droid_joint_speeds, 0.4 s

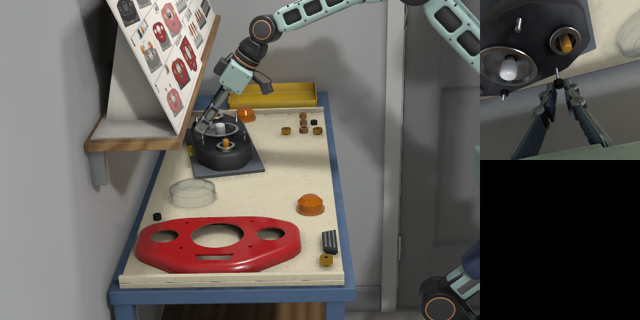R joints 6 35 -5 78 15 32 -20, 755 -95 119, 58 0 -82, 0 100 -1, 16. Torso joints 230. Base. Camera 524 1719 809, 7 -91 -40, -100 -6 -5

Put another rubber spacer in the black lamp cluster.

[0.00, 0.02, 0.01, 0.01, 0.00, -0.03, -0.01, 0.94, 0.000, 0.000, 0.000, 0.000]
